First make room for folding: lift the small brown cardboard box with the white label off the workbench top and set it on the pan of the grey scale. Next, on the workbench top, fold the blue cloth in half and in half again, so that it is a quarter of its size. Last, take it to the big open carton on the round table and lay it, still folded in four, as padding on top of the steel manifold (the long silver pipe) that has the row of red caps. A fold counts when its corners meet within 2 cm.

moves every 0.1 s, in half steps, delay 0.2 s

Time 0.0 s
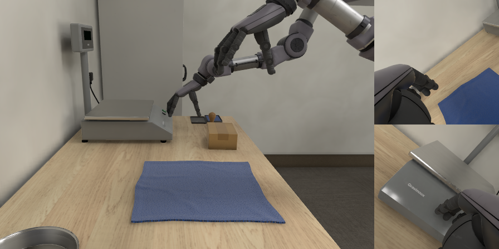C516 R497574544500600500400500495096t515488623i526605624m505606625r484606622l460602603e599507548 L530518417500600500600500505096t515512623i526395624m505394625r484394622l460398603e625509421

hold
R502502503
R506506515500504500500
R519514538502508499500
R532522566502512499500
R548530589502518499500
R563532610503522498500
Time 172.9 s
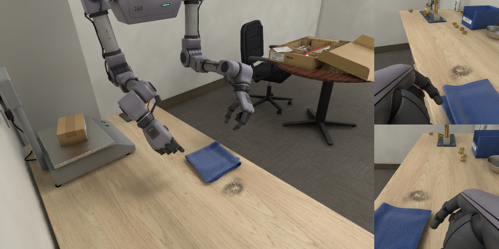C531 R487634435543582537543517411025t515519624i523574625m505544574r489540566l473538559e424589516 L540635466445581480445483582024t515481624i523427625m505457574r489460566l473462559e503589563

R580534453508496500500 L496534410502504510500
R578538453508496500500 L496540414502502508500
R566554461506496500500 L497556428502500508500
R545572472504498500500 L498570450
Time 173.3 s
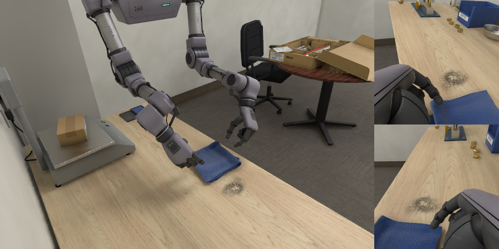C531 R504642425542579544546523414025t515519624i523574625m505544574r489540566l473538559e437585500 L539642448438577483449477583024t515481624i523427625m505457574r489460566l473462559e510586545

R522566489 L499564478500500502500
R504534496 L500534494
R498512500
L500504502
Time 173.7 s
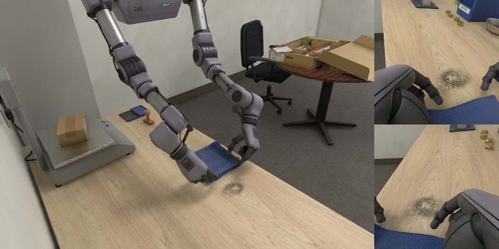C531 R513653420542577548548526416025t515519624i523574625m505544574r489540566l473538559e446576483 L538654438435574484450475583024t515481624i523427625m505457574r489460566l473462559e518579531

R500502500
hold
hold
R500504500 L500504500
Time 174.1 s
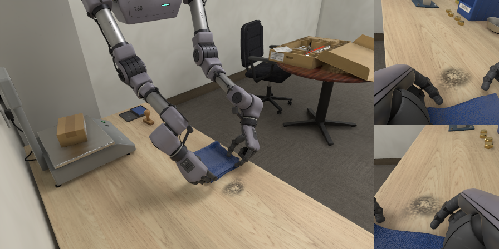C531 R512654420542578547548525416025t515519624i523574625m505544574r489540566l473538559e446576483 L538654439436575483450475583024t515481624i523427625m505457574r489460566l473462559e519579530

R502508498 L502506498
R502510496 L502508496
R502510496 L502510496502498500500
R500512498 L500512500
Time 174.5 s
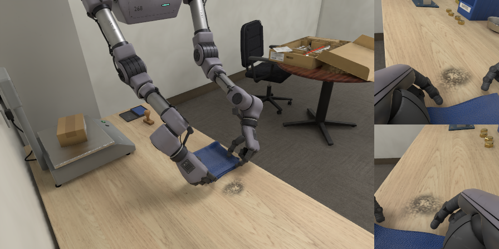C531 R513655420542578547548525416025t515519624i523574625m505544574r489540566l473538559e447575482 L538655438436575483450475583024t515481624i523427625m505457574r489460566l473462559e519578530

R500512500 L500512500
R500512500 L500512500
R500512500 L500512498
R500512500 L500512500
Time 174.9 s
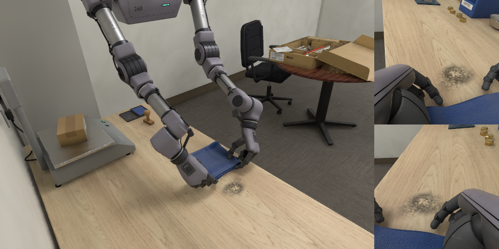C531 R513658420542578547548525416025t515519624i523574625m505544574r489540566l473538559e447573479 L538658438436575484449474582024t515481624i523427625m505457574r489460566l473462559e521577528

R500510500 L502510500
R500510500 L500510500
R500500502 L500498500
Ri500503501
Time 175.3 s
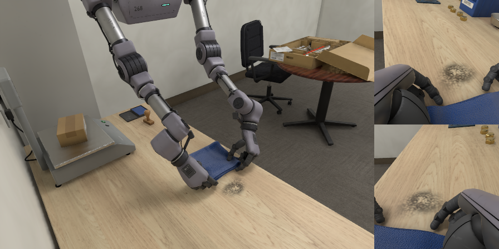C531 R513659419542578547548525416024t516518624i523572625m505544574r489540566l473538559e448571477 L539660438436575484449474582025t516482624i523427625m505457574r489460566l473462559e522576526

R498500504i500503501 Lt499498500
Rt499501500
hold
Rt499501501
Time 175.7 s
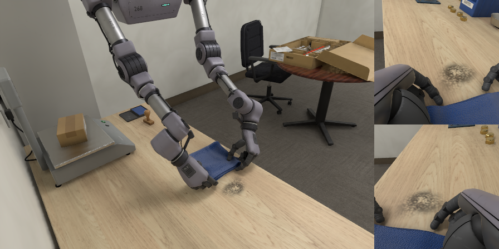C531 R513659419542578547548525416025t516519624i523573626m505544574r489540566l473538559e448572477 L539659438436575484449474582025t515481624i523427625m505457574r489460566l473462559e522576526

Rt499502500i500498500 L500502502498500500500t499497500i500501500
R498502502496498496500t500505500i500495500 L498502502494500496500t500495500i500504500
R498502502494498494500t500506500i500494500 L498502502492500494500t500495500
R498502502494500496500i500494500 L498502502t500495500i500504500
R500502500t499505500i499494500 L500504500t499495500i499504500
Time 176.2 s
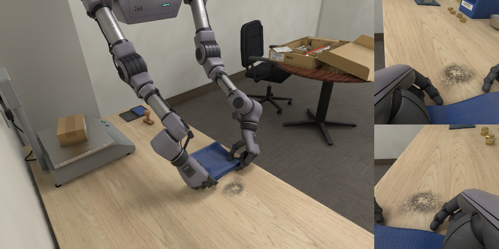C531 R513659420543578546549523416021t515521625i523570626m505544574r489540566l473538559e448572477 L539659438437575482449477583022t516480625i523429625m505457574r489460566l473462559e521577527

R502504502t499506500i499494500 Lt499495500i499504500
Rt499506500i499494500 L498504500t499494499i500504500
Rt499507499i499494499 Lt499498499i500504500
Rt499502499i499494500 Li500504500
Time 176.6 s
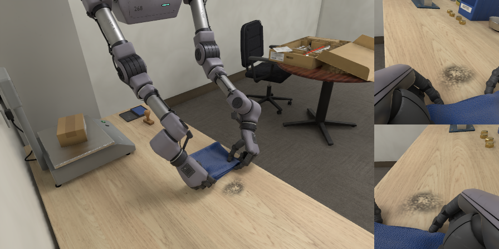C531 R513660420544578544549521415015t516524625i522563626m505544574r489540566l473538559e447573479 L538659438438576481448479583017t516478625i522434625m505457574r489460566l473462559e521577528

R500504502i500494500 Li500505500
Ri500495500 L498504500t499499500i500505500
Ri500493500 Lt499499500i500505500
R500504504i500494499 Li500505500
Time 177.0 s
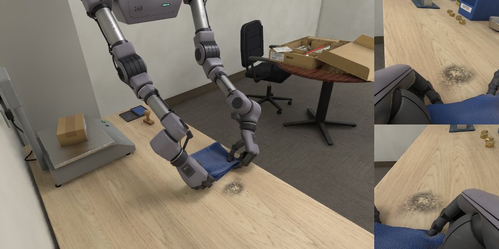C531 R513660420544578544549521415010t516524625i521556626m505544574r489540566l473538559e447573478 L538660438438576481448479583015t516478624i522438626m505457574r489460566l473462559e521577528

Ri500494499 L496504502i500505500
Ri500495499 Li500506500
Ri500496499 Li500506500
Rt499507499 Li500507499
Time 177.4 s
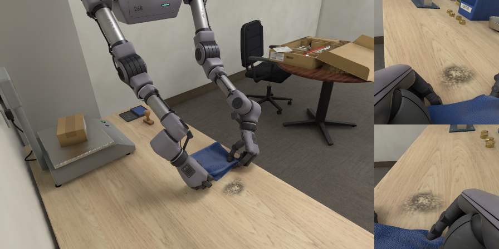C531 R513660420544578544549521415008t516524625i521550626m505544574r489540566l473538559e447573478 L538660438438576481448479583013t516478625i521444626m505457574r489460566l473462559e521577528

Rt499511498i499493497m500500497r500500498l500500498 Li500507498
Rt500516496i499489495r500500497 Lt499495499
R500504502m500500497l500500497 Lt499490498i499507497m500500498r500500499l500500499
Rm500500497r500500497 Lt499486497i499509496m500500497r500500497l500500497
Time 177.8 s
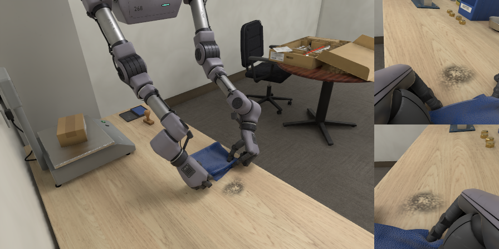C531 R513660420544578544549521415004t516526625i520546624m505544573r489540565l473538558e447573478 L538660438438576481448479583009t516478625i521451625m505457574r489460566l473462559e521577528

Rt500514497m500500497r500500497l500500498 Li499509496m500500497
Rm500500497l500500498 Lt500488498m500500497r500500497
R500502502m500500497r500500497l500500498 Lt500488498m500500497r500500497l500500498
R498488504498498498500m500500497l500501498 L498488504498502498500m500500497l500500498
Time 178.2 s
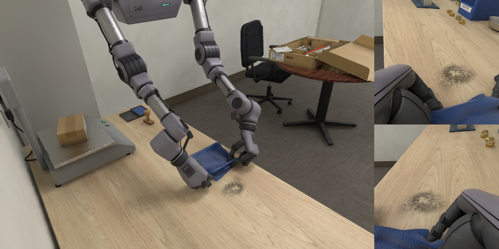C531 R513660420544578545549521415003t516527624i520546624m505544569r489540561l473538555e447573478 L538660438437576481448479583005t516475624i520454624m505457571r489460563l473462557e521577528

R496468508498496496500m500500497r500501497l500501498 L496466510496504498500t500487497i499508496m500500497r500500497l500500498
R493454516498494496500m500500497l500501498 L491452518494504498500i499509496m500500497l500499498
R493448520498494494500l500501498 L487448523494504500500m500500497r500499497l500499498
R489450524498494494500m500501498r500501499 L481452529494504500500m500500497l500499498
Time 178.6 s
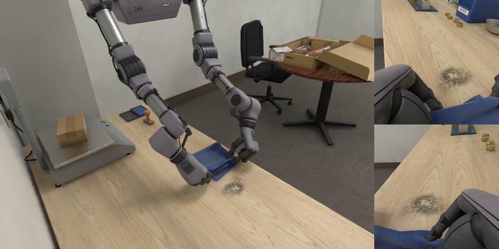C531 R513656421544578545550520416002t516529624i520547624m505544565r488541558l473538553e446576482 L538655439438576480450480584002t516473624i520454624m505457567r489460560l473462555e519579531

R487454529498494496500l500501499 L480460537496506500500r500499498l500499498
R485458535498494496500r500501499l500501499 L476466543496506500500t500488498m500499498r500499498
R484460537498494496500r500501499 L476468543496504500500l500499499
R482462537498494496500 L474468543496504500500m500499499r500499499l500499499
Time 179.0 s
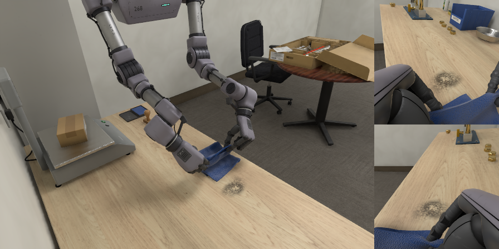C531 R510646426544578545554516418002t516529624i520547624m505545563r488542556l472540551e441582493 L534646445438576480452484586002t515473624i520454624m505457564r488458557l472461552e511584541

R484462537498494496500 L474470541496504500500t501488497i499510495
R489472526 L483478531i499511495
hold
hold
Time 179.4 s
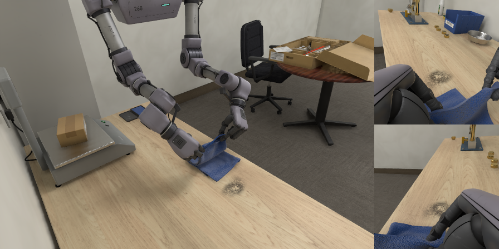C531 R507638434545578544558513419002t516529624i520547624m505545563r488543556l472540550e438585503 L529640454438575479454486588002t515472624i520454624m505455563r488457556l472460551e503587550

Lt501487497
Li499511495
Lt501486497
R500498500504500502500 L500498502502502504500
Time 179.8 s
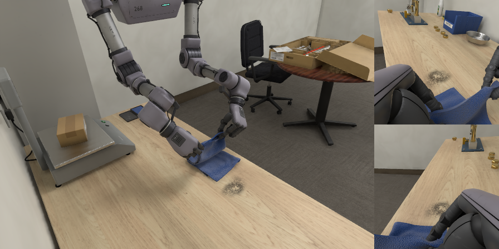C531 R507637434545577545558513420002t516529624i520547624m505545563r488543556l472540550e437586505 L529639455437575479454486588002t515472624i520454624m505455563r488457556l472460551e502587552

R500496504512498507500 L500494504510502510500
R500492506520498511500 L500492506519504513500
R500490504523498515500 L500490504521504517500
R498492504523496515500 L500490504521504517500
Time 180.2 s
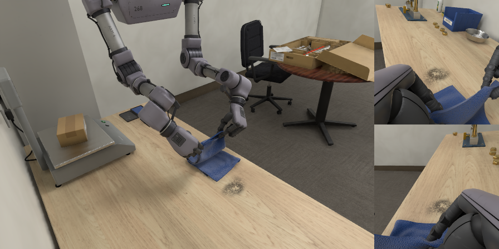C531 R506637435542576550558520421002t516529624i520547624m505545563r488543556l472540550e438585504 L528639456434573483456480587001t515471625i520454624m505455563r488457556l472460551e503587551

R500492506523496515500 L500490506523504517500
R498492506523496515500 L500488506523504517500t502485496
R498492508523498515500 L500490508521504517500
R498494506519498513500 L500492506517504513500
